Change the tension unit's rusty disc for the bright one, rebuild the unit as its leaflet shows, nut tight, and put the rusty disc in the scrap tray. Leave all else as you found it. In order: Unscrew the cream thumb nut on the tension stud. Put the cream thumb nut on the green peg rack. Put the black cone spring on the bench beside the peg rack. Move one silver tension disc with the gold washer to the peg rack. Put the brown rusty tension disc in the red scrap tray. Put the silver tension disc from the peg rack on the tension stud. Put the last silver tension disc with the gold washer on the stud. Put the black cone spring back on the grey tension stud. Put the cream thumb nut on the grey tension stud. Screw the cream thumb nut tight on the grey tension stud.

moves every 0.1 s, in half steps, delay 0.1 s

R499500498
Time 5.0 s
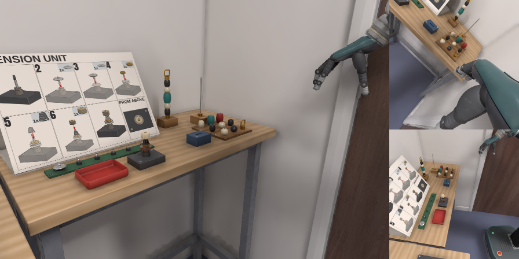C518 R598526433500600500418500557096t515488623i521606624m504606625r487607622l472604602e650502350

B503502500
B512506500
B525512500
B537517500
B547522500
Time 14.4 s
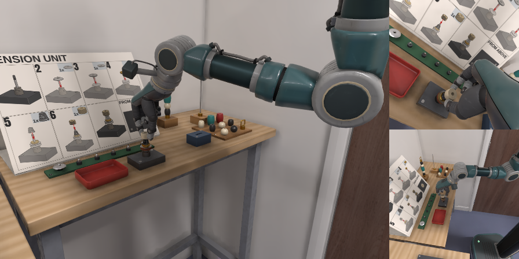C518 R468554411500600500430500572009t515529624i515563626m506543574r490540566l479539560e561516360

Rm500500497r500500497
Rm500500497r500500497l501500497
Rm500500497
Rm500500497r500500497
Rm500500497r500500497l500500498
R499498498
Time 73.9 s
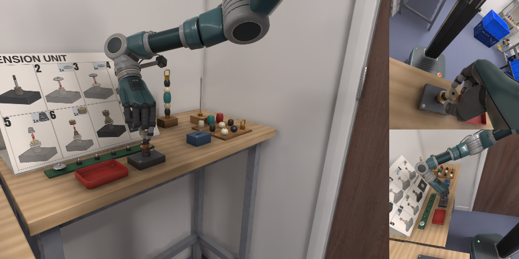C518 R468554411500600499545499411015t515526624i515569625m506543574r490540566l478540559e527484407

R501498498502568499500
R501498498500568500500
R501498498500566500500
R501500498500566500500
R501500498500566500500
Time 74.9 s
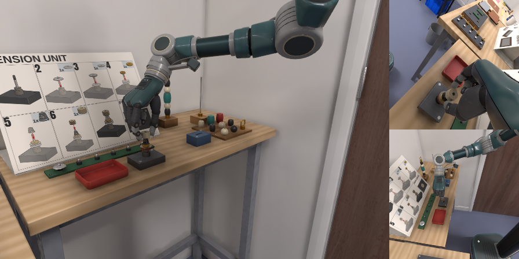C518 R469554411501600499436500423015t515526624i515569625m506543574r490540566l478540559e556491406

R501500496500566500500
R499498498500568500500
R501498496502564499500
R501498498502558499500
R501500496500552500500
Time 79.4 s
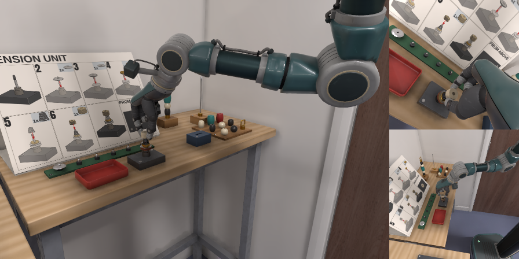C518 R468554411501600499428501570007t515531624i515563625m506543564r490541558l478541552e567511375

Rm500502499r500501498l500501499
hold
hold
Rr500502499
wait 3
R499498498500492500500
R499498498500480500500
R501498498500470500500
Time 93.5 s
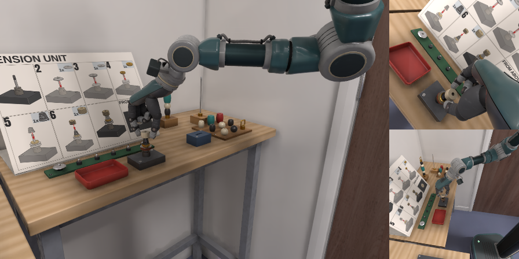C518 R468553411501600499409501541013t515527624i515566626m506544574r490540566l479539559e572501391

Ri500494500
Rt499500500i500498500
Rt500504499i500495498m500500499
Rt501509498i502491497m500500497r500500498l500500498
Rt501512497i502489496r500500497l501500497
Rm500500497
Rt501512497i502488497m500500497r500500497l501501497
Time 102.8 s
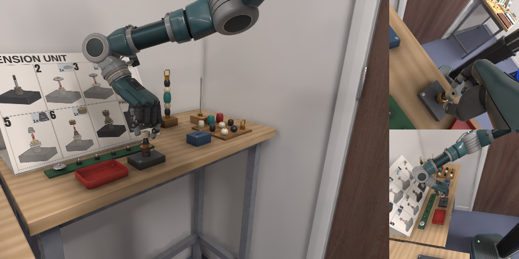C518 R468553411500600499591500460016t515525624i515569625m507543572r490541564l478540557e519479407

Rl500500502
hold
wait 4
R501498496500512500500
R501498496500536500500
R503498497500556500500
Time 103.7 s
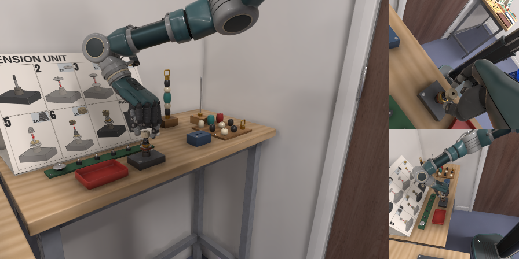C518 R468553411500600499590500457016t515525624i515569625m506543574r490541566l478540560e519479407

R503500497500566500500
R501500498499568498500
R501500498499568498500
R501498498500566500500
R501498498502566499500
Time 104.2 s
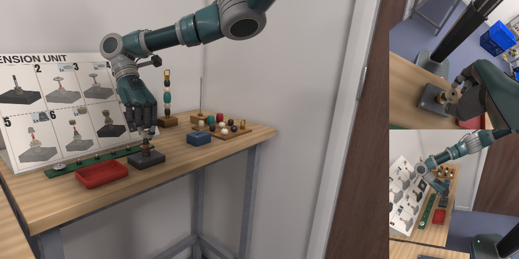C518 R468553411500600498556499417016t515525624i515569625m506543574r490541566l478540560e524482408

R501498498502566499500
R501498496500566500500
R501498496500566500500
R501498498500568500500
R501500498500568500500
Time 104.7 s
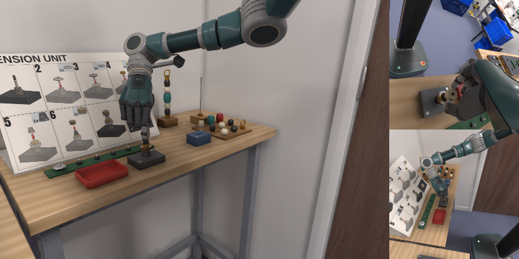C518 R468553411500600499501499400016t515525624i515569625m506543574r490541566l478540560e537485410

R501500498501566502500
R501500498500566500500
R501498498502566499500
R501498496502568499500
R501498496500566500500
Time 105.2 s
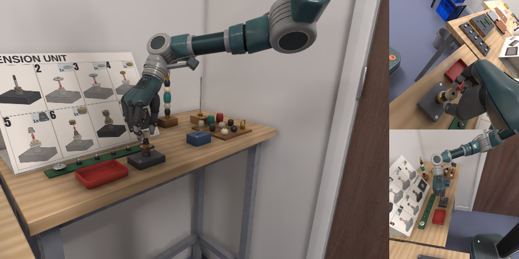C518 R468553411501600499446500416016t515525624i515569625m506543574r490541566l478540560e553488409

R501500496500566500500
R499500498500566500500
R499500496500568500500
R499498496502564499500
R501498496502558499500
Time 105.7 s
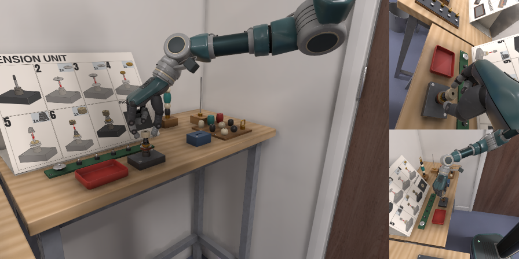C518 R468553411501600499409500459016t515525624i515569625m506543574r490541566l478540560e567489406

R501498496500552500500
R501500496500550500500
R501500496500548500500
R499500496502548499500
R499500498502546499500
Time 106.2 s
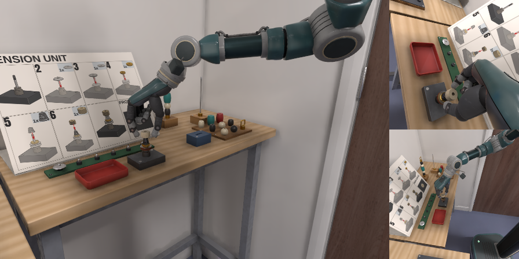C518 R468553411501600499400501504016t515525624i515569625m506543574r490541566l478540560e573492401

R499500498502546499500
R501498498500544500500
R501498496500530500500
hold
hold
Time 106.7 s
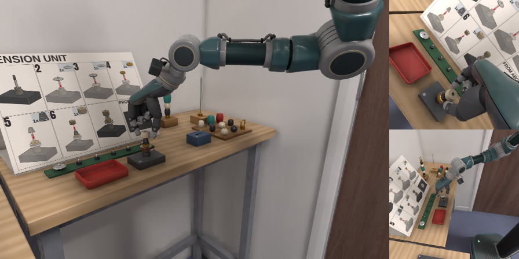C518 R468553411500600499408501540016t515525624i515569625m506543574r490541566l478540560e573500392

hold
hold
R501500498
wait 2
Rt500505500i500495500
hold
Rt500505500i500494500
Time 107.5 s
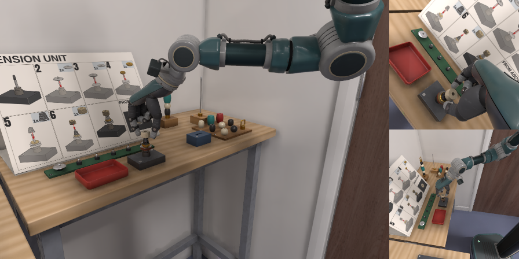C518 R468553411501600499408501540015t515526624i515568626m506543574r490541566l478540560e573500392

Rt500504500i501494500
Rt500499500i501494500
Rt500503499i500495499
Rt501508498i501492497m500500497r500500498l501500498
Rt501512497i502488496r500500497
Ri502489496l501501497
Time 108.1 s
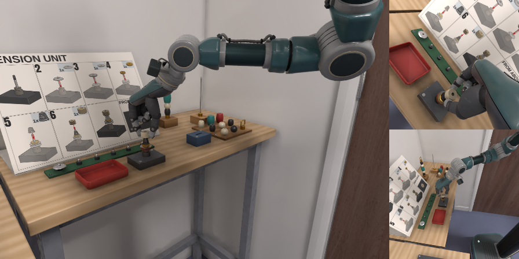C518 R468553411500600499408501540009t515529624i515563626m506543574r490541566l478540560e573500392

Rt501512497i502488496m500500497r500500497
Rm500500497r500500497l500500498
Rm500500497r500500497l500500498
Rm500500497r500500497l500500498
hold
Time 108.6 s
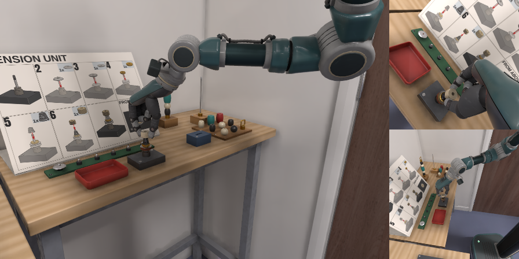C518 R468553411501600499408501540008t516531624i516562625m506544569r490540561l479540555e573500392

Rm500500497r500501497l500501498
hold
Rm500500497l500501498
Rr499501498l500501498
hold
Rm500501499
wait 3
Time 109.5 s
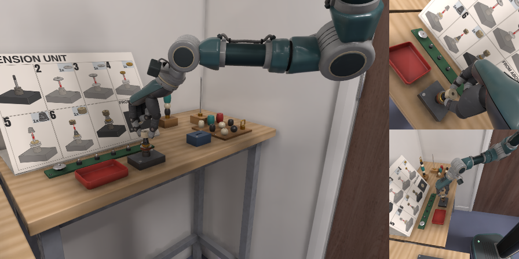C518 R468553411501600499408501540008t516531624i516563626m506544563r490542556l478542551e573500392

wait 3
R501498498500494500500
R501498496500478500500
R499498498500464500500
R499498498500458500500
R499498498500458500500
R499498498501458502500
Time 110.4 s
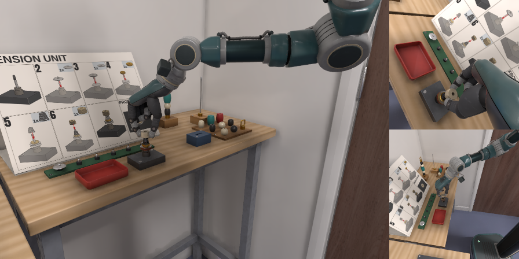C518 R468553411501600499403501524008t515531624i516563625m506545563r490542556l478542551e573495398

R501498498501456502500
R501498498498456501500
R499498498498456501500
R499498498500456500500
R501498498501456502500
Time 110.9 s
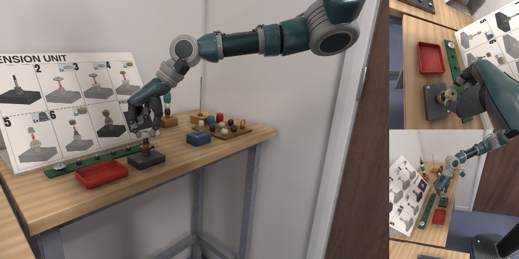C518 R468553411501600499401501484008t516531624i516562625m506545563r490542556l478542551e571488406

R501498498500456500500
R501498498500450500500
R499498498500436500500
R499498498500422500500
R499498498501418502500
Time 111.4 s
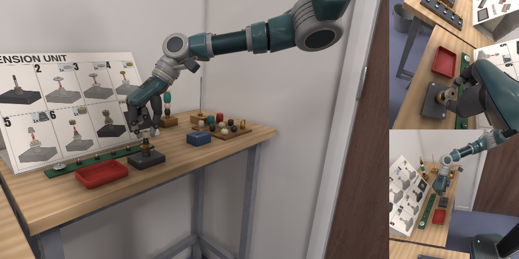C518 R468553411501600500417500444008t516531624i516563625m506545563r490542556l478542551e563487409

R499498498501418502500
R499498498500418500500
R499498498500416500500
R499498498500416500500
R501498496500414500500
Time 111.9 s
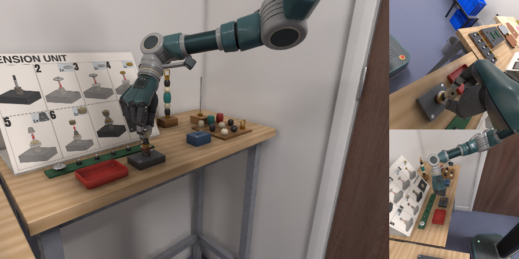C518 R468553411499600499474499403008t516531624i516563625m506545563r490542556l478542551e545486410

R501498496502414499500
R499498498502414499500t499511497r500501500
R499498498502412499500
R499498498502412499500
R501498496502412499500
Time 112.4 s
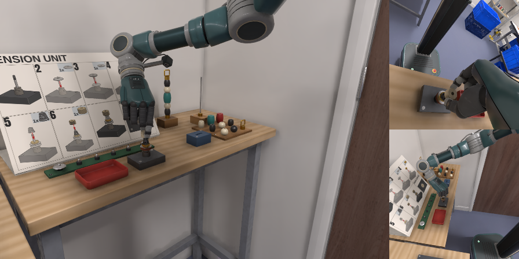C518 R468553411499600498546499411008t516531624i516563625m506545563r490542556l478542551e527482409

R501498496502414499500
R501498498502420499500
R499498496502450499500
R499498498502480499500
hold
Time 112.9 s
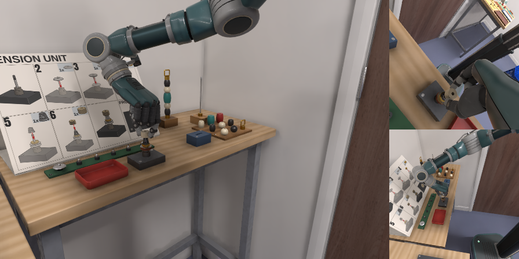C518 R468553411500600498591499458008t515531624i516563625m506545563r490543556l478542551e519480407

hold
R501498498500500500500
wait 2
R499496498
Re495490505
R499494498
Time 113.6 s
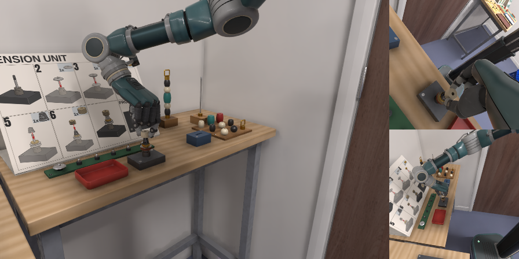C518 R468553411500600498591499459008t515531624i516563625m506545563r490543556l478542551e519480407

hold
R501498498
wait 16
Rt501507498i501492498
Rt500502500i500498500
Rt500499500i500501500
Rt500499500i500501500
Rt500498500i500502500
Rt500498500i500502500
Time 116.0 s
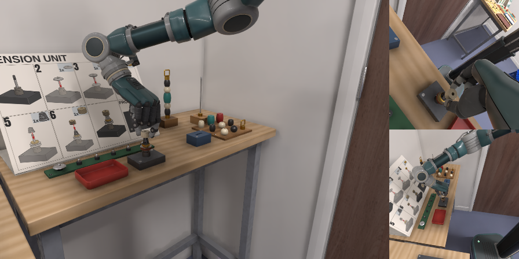C518 R468553411500600498591499459011t514529625i516565626m506545563r490543556l478542551e518479408

Rt500496500i500504500
Ri500503500m500499504r500498502l500499501
R501500496m500499507r500499504l501498505
Rm500498507l500499503
Ri499500500m500500503r500499507l501498505
Rt501500500m500500502r500499505l500500503
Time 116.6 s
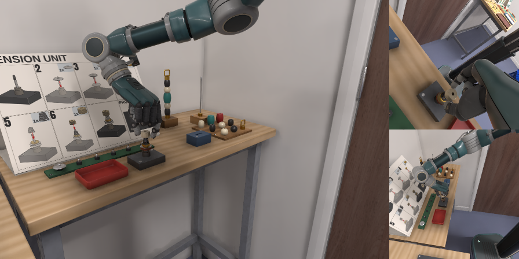C518 R468553411500600498591499459016t514525625i516569626m506543569r490541560l478540555e518479408

Rm500500502r500499505
Rm500500502l500500502
Rm500500502
Rm500500502l501499502
hold
Rm500501502
hold
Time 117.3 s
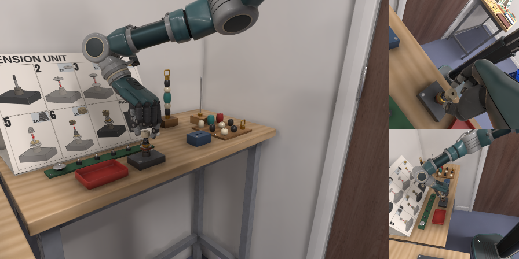C518 R468553411500600498591499459016t515525625i515569626m506543574r490540566l479539560e518479408

hold
R501498498500508500500
R501498498500530500500
R501498498500554500500
R501500498500566500500
R501500498500568500500
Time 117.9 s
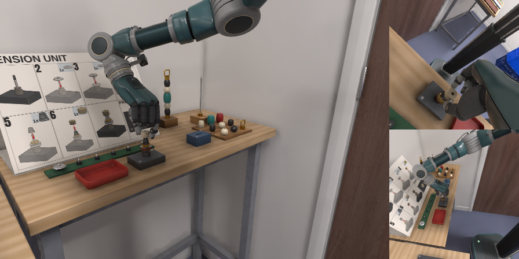C518 R468553411500600498579499438016t515525625i515569626m506543574r490540566l479539560e520480408

R501498498500566500500
R501498498500566500500
R501498496500566500500
R501500496500568500500
R501500498500566500500
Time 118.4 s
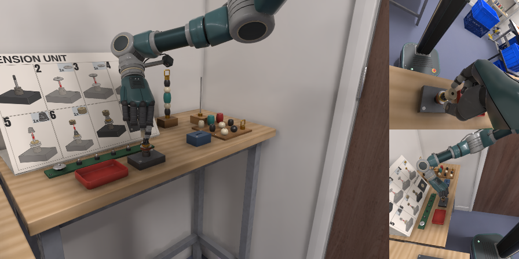C518 R468553411500600498532499405016t515525625i515569626m506543574r490540566l479539560e529483409

R501498498500566500500
R501498498502566499500
R501498496500568500500
R501500496500568500500
R501500498500566500500
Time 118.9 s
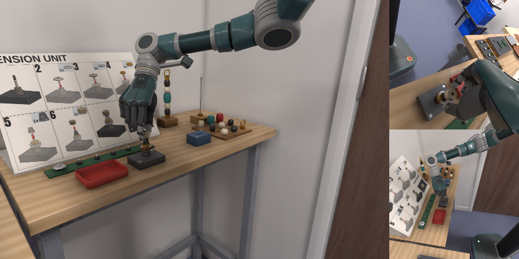C518 R468553411500600499474499403016t515525625i515569626m506543574r490540566l479539560e543486410

R501498498500566500500
R501498498500566500500
R501500496500566500500
R501500496500566500500
R501498496502568499500
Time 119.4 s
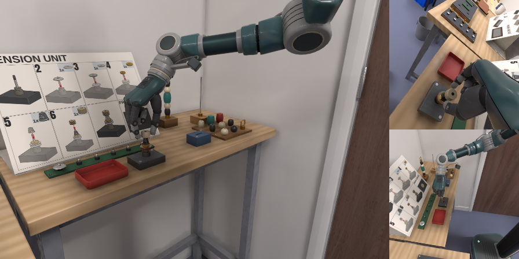C518 R468553411500600499426499433016t515525625i515569626m506543574r490540566l479539560e559488408

R501498496502568499500
R501498496500564500500
R499500498500558500500
R499500498500552500500
R499500496500548500500
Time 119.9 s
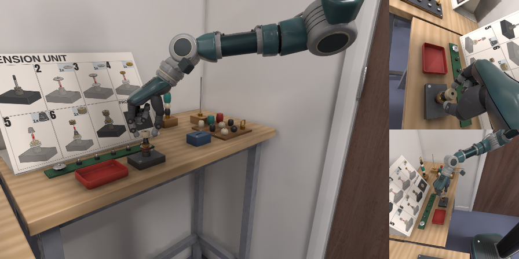C518 R468553411500600499402500481016t515525625i515569626m506543574r490540566l479539560e570489406

R499498496500548500500
R501498496500546500500
R501498496502546499500
R501500496502546499500
R499500496502546499500
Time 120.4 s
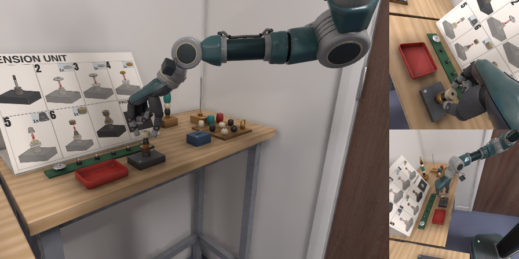C518 R468553411500600499402500522016t515525625i515569626m506543574r490540566l479539560e574494399

R499500496500536500500
hold
hold
hold
hold
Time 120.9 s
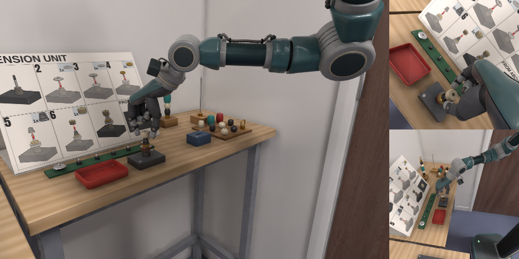C518 R468553411500600499409500541016t515525625i515569626m506543574r490540566l479539560e573500392

R501498498
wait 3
Rt500506500i500493500
hold
Ri501492500
Rt500500499i501492500
Rt500504499i501493498
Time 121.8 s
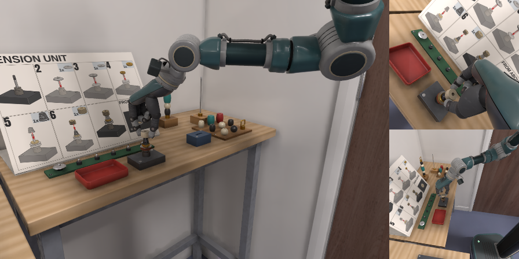C518 R468553411500600499408500540010t515529625i515564626m506544574r490540566l479539560e573500392

Rt500508497i501490496m500500497r500500498l500500498
Rt501513497i502487495r500500497
Rm500500497l501500497
Rm500500497r500500497l501500497
Rm500500497r500500497
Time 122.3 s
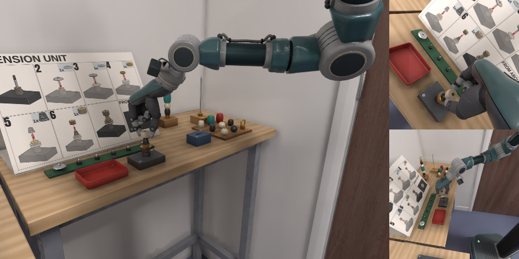C518 R468553411500600499408500540008t515530624i515562626m506544572r490540564l479539557e573500392

Rm500500497l500500498
Rm500500497r500500497l500500498
hold
Rm500500497r500501497l500501498
hold
Rm500500497r500501498l500501498
hold
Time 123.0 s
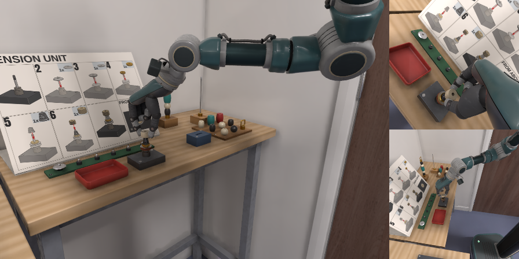C518 R468553411500600499408500540008t515530624i515562626m507544565r490541558l479540553e573500392

hold
Rm500501498r500501499l500501499
hold
hold
Rr499502499
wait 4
R501498496500492500500
R501498496500476500500
R499498498500464500500
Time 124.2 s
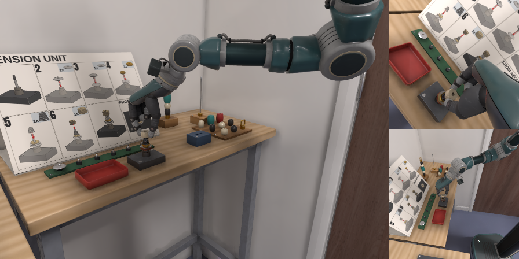C518 R468553411500600499408500539008t515530624i515562626m507545562r490543556l478542551e573500392

R499498498500458500500
R499498498500458500500
R501498498500458500500
R501498498500458500500
R501498498501456502500
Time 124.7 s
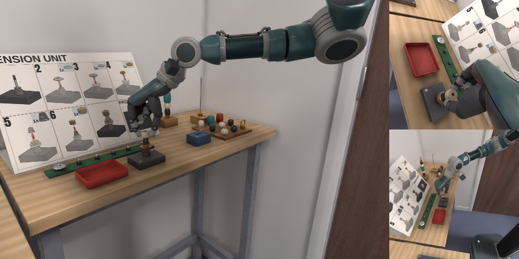C518 R468553411501600500400501506009t515530624i515562626m507545562r490543556l478542551e573492402

R501498498499456502500
R501498498498458501500
R499498498500458500500
R501498498500456500500
R501500498500450500500
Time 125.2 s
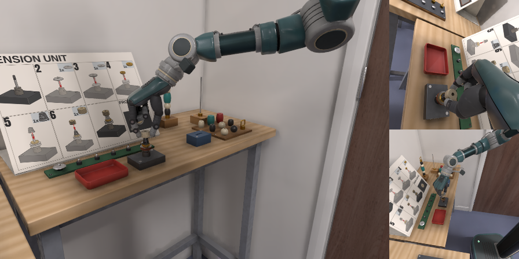C518 R468553411500600499405500469009t516530624i515562626m507545562r490543556l478542551e569487408

R501500498500436500500
R501498498500424500500
R499498498501420502500
R499500498501420502500
R501498498500418500500
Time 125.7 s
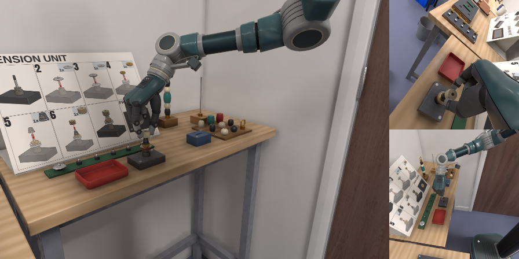C518 R468553411500600499436499423008t516530624i515562626m507545562r490543556l478542551e557486410

R501498498500418500500
R499500498500416500500
R499500498500414500500
R499498498502414499500
R499498498502414499500
